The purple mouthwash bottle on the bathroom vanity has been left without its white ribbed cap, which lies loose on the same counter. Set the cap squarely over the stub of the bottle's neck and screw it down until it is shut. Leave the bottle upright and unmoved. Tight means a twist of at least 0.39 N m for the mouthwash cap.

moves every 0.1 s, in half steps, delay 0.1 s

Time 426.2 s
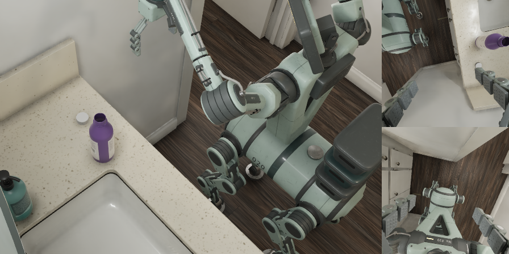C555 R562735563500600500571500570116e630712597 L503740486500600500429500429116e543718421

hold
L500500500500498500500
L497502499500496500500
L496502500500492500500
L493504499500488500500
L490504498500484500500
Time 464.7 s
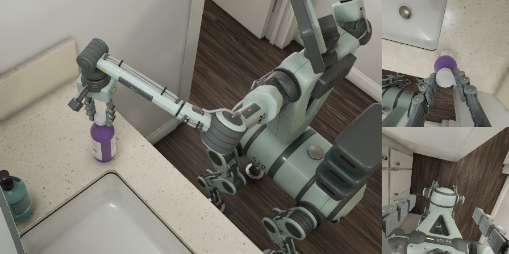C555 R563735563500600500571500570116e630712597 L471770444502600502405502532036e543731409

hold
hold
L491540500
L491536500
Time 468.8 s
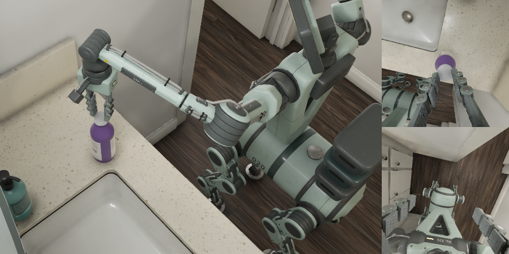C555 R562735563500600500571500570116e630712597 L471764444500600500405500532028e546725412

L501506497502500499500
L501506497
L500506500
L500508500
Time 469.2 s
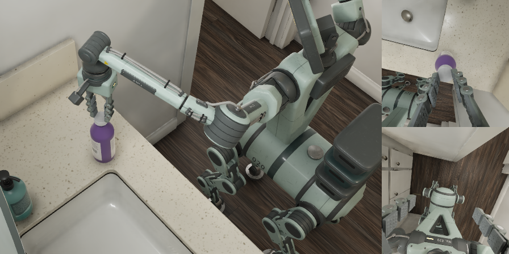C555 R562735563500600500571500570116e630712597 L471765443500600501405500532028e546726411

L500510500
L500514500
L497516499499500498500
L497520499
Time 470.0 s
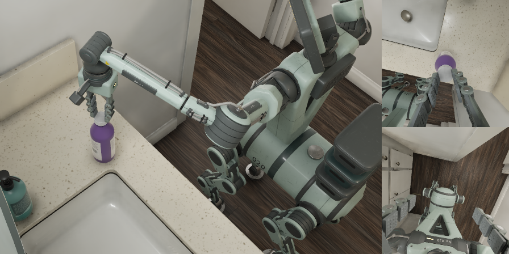C555 R563735563500600500571500570116e630712597 L471765444500600501405500532029e546727411

L495536498
L495538498
L493542499497500495500
L493544499
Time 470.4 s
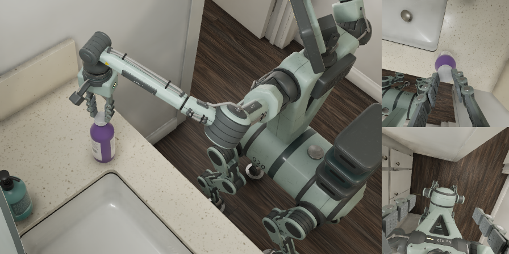C555 R563735563500600500571500570116e630712597 L471765444500600501405500532030e545727411

hold
L493546499
hold
hold
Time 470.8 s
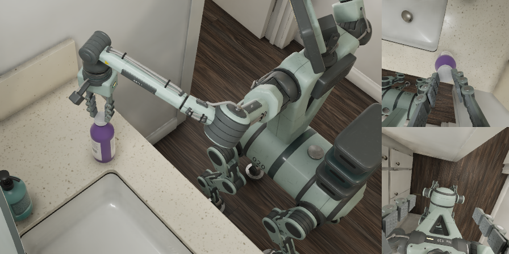C555 R563735563500600500571500570116e630712597 L471765444500600500405500532030e545727411

hold
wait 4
L492548497
hold
L492552497499500494500
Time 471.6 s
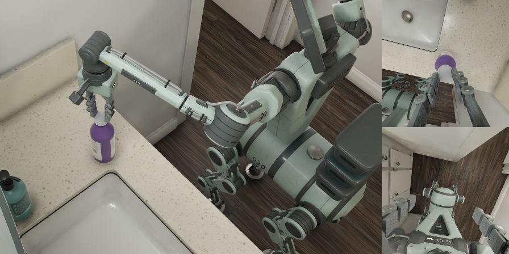C555 R563735563500600500571500570116e630712597 L471766444500600500405500532030e545727411

hold
L492556497
L492558497
hold
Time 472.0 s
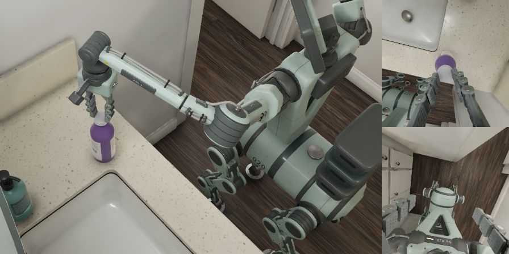C555 R563735563500600499571500570116e630712597 L471766444500600500405500532031e545727411

L490560498
hold
L490560498499502494500
L492560497499504494500
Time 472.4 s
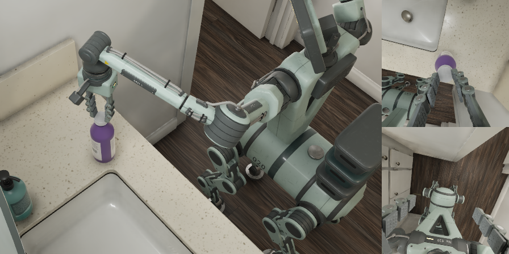C555 R563735563500600499571500570116e630712597 L471766444500600500405500532031e545727411

hold
L490560498499506494500
hold
L490560498498506492500
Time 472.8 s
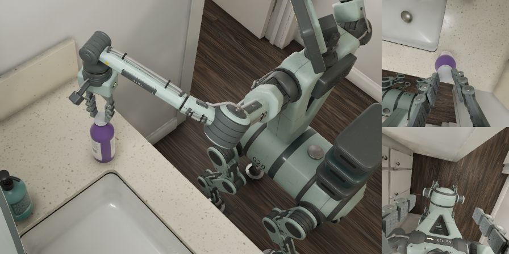C555 R563735563500600499571500570116e630712597 L471766444500600500406500534031e545727411

L490560498499506494500e495512494
L492560497499506494500
L492560497499508494500
hold
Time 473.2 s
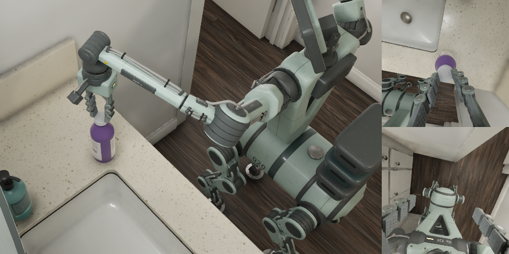C555 R563735563500600499571500570116e630712597 L471766444501600500407501536031e545727411

L490560498499506494500
L492560497499506494500
L492560497499508494500
hold
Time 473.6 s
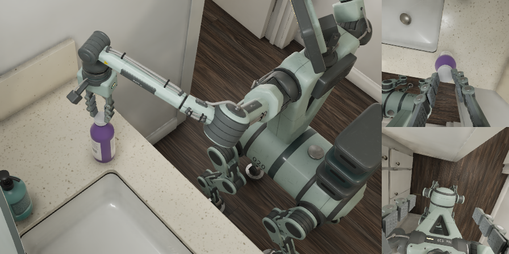C555 R563735563500600499571500570116e630712597 L471766444501600500408501538031e544727411

L492560497499506494500
L492560497499508494500
hold
L490560498499508494500
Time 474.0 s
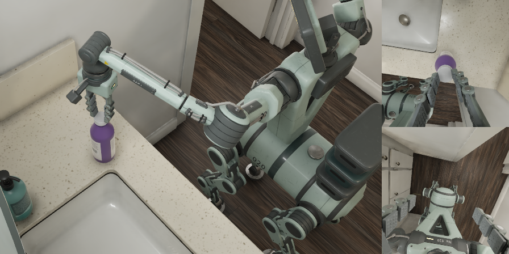C555 R563735563500600499571500570116e630712597 L471766444500600500409500541031e544727411

hold
L490560498499508494500
hold
L490560498499508494500
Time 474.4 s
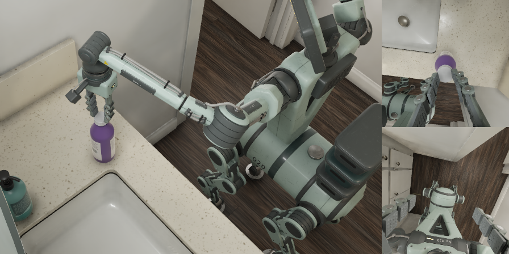C555 R563735563500600499571500570116e630712597 L471766444501600500410501543031e544728411

hold
L490560498499508494500
hold
hold
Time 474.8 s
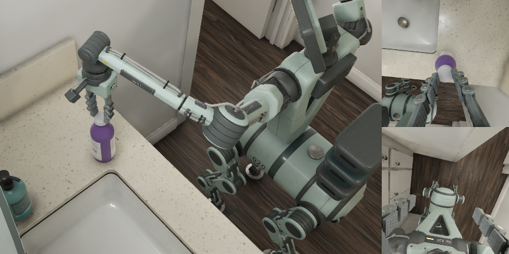C555 R563735563500600499571500570116e630712597 L471766444501600500411501546031e544728411

L490560498497506495500
hold
L492560497500508496500
hold
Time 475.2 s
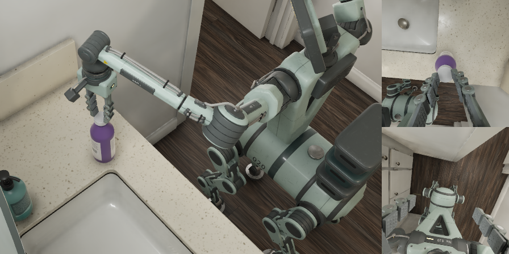C555 R563735563500600499571500570116e630712597 L471766444501600499412501547031e544728411

L490560498499508494500
L490560498498510492500
hold
L492560497499508494500
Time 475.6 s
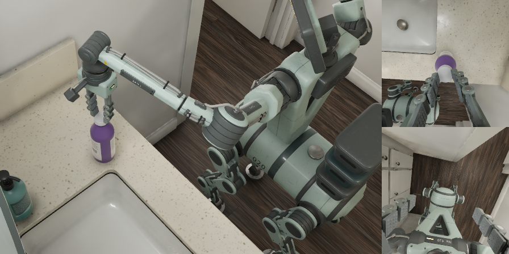C555 R563735563500600499571500570116e630712597 L471766443501600500413501549031e544728411

hold
L490560498497508495500
L490560498497510495500
hold
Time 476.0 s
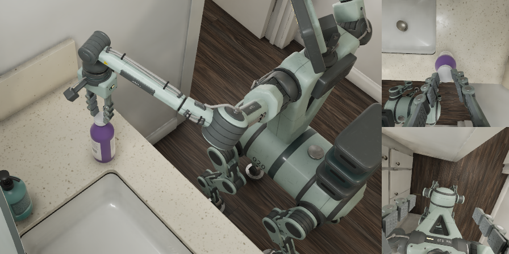C555 R563735563500600499571500570116e630712597 L471766443501600499414501551031e544728411

L492560497499508494500
L489560496499508494500
L489560496499508494500
L490560498499508494500
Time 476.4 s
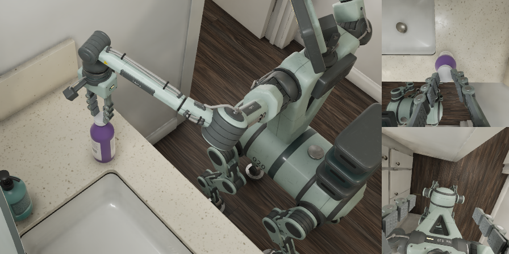C555 R563735563500600499571500570116e630712597 L471766443501600499416501554031e543729410

hold
hold
L492556497
L492554497498504496500
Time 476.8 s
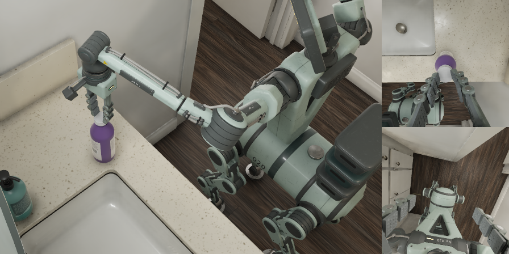C555 R563735563500600499571500570116e630712597 L471766443501600499417501555031e543729410

L492548497
L492544497500504496500
L495536498e504500498
L497530497499504498500e510490502
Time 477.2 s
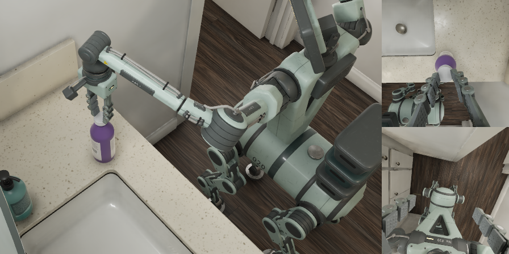C555 R563735563500600499571500570116e630712597 L471766443501600499417501556030e544729410

L497522499e510490502
L497516499500502500500e507490501
L499508498e507492501
L500500500500502500500
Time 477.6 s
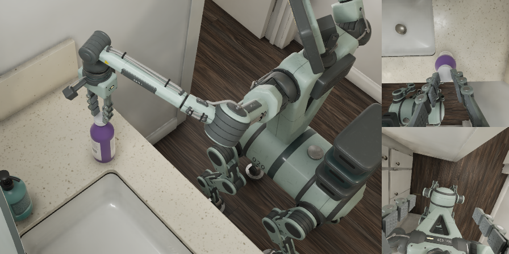C555 R562735563500600500571500570116e630712597 L471765443500600500417500556028e546725412

L500492500
L500482500500500500540
L501474502500500500540
L503470503500500500540
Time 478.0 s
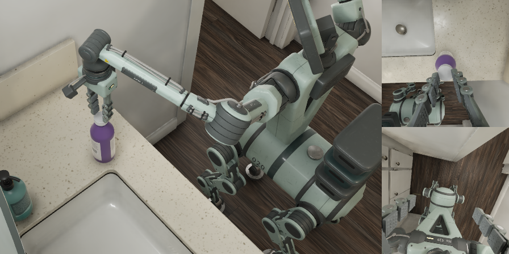C555 R562735563501600500571500570116e630712597 L471763443500600500418500557028e546724412

L506466508500500500540
L509462514500500500540
L515462522498500501531e509476515
L522464527e514474516
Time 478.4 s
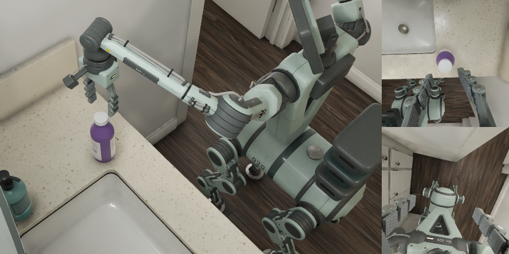C555 R562735563500600500571500570116e630712597 L472755445500600500418500557062e546721415

L530468537e515478513
L533472542e516482510
L534476546e516482510
L538480549502500499500e516482510
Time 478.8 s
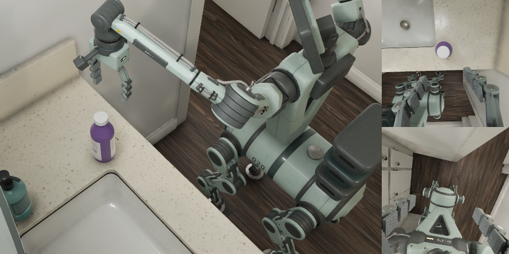C555 R562735563501600500571500570116e630712597 L478748453500600499418501557080e550716418

L536484549e516482510
L534488550
L532494545e503498501
L528496538e493508494
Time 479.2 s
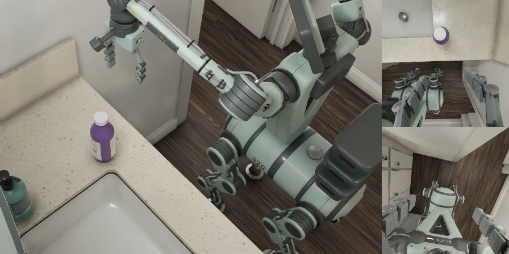C555 R562735563501600500571500570116e630712597 L486744464500600499418500557080e553712421

L523498527e496506495
L517498518
L510500511
hold
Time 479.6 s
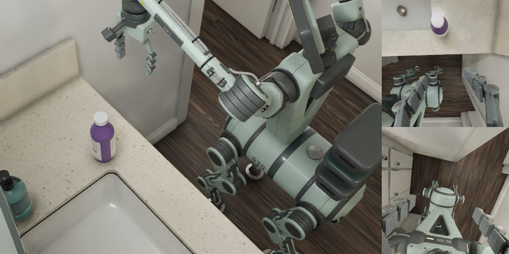C555 R562735563500600500571500570116e630712597 L492743470500600499418500557080e553712420

hold
hold
hold
hold
